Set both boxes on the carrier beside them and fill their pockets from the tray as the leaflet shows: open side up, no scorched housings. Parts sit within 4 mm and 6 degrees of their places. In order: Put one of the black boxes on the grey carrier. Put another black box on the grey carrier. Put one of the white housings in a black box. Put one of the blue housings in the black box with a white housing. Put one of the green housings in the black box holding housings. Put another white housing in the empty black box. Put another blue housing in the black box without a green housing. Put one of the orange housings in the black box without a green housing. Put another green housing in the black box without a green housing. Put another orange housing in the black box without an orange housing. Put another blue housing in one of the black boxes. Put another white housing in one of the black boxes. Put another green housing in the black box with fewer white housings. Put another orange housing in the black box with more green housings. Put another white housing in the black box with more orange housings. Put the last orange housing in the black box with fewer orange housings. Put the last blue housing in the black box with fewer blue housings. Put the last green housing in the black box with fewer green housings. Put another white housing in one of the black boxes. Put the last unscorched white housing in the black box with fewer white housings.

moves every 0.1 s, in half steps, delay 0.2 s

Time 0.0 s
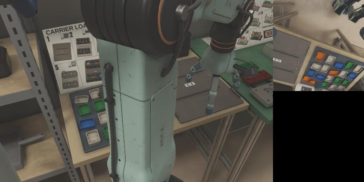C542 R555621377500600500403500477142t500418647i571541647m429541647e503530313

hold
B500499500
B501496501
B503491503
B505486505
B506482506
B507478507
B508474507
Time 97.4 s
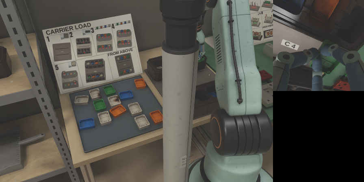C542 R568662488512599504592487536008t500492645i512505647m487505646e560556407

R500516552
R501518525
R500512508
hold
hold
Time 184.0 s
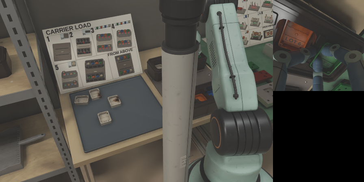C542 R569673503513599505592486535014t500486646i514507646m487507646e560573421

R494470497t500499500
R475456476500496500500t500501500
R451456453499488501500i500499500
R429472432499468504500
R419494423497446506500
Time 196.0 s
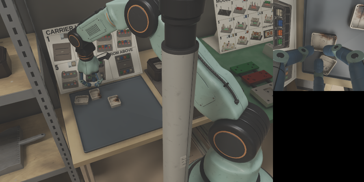C542 R450670449501599513497513401019t500482646i515509646m485509646e508568393

R479530491
R493518496501500501500
hold
R500502500
hold
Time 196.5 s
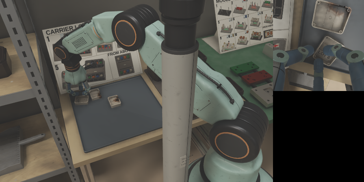C542 R435677443499599515508515401019t500482646i515509646m485509646e500576391

hold
R501508501t500499500i501500500m499500500
R500516500
R500526500
R501528501
R501524501
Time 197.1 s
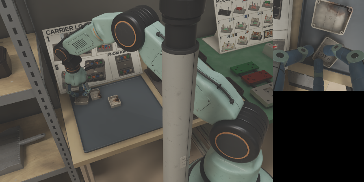C542 R435679443499599515508515401020t500482646i516509646m485509646e500577392

R501516499
hold
Rm499501501
R500504500i502501501
hold
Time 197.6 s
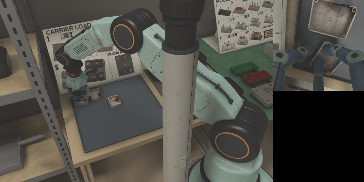C542 R435684443499599515508515401019t500482646i514508646m486508646e499579392

Rt500504500i498499501m503498501
Ri497499501
Rt500504500i497498500m504498500
Rt500505500i500501500m500500499
Ri500500499m500500499
Rt500505500
Rt500501500i499500500m501500500
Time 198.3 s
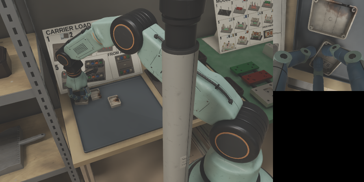C542 R435684443499599515508515401013t500486646i513507647m487507647e499579392

Rt500508496i488493494m512493494
Rt500516490i478488486m522487486
Rt500522485i471484478m529484478
Rt500521486
hold
R500500500t500519488
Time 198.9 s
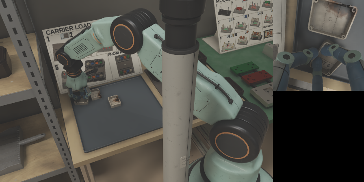C542 R435684443499599515508515401009t500491645i513505646m487505646e499579392

R500490500
R500478500
R500468500
R501468501
R500482503
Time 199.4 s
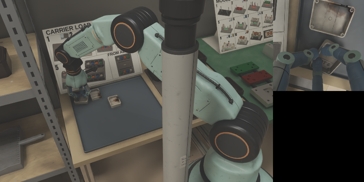C542 R435681443499599515508515401008t500492645i513505646m487505646e500578392

R499494501
hold
hold
R503484500t500517489i473487480m527487480
R511468503500504500500t500515491i475489483m525488483
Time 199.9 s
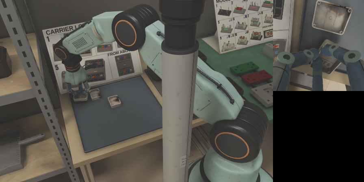C542 R435678443499599515508515401008t500492645i513505646m487505646e501576391

R544456506500516500500t500513492i477490485m523489485
R578456511497530500500t500512493i479490486m521490486
R601466516494554500500t500511493i480491487m520491487
R611482517494576500500t500511494i480491488m520491488
R605492515494586500500t500510494i481492488m519491488
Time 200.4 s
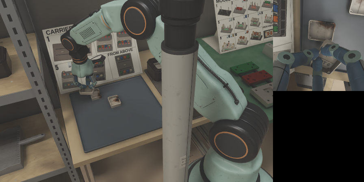C542 R444669444500599514496514401008t500492645i513505646m487505646e507567390

R598496513493590502500i481492489m519492489
R598498513494590503500i482492489
R601498513494592503500m518492489
R599496512496592504500
R594496512497590503500
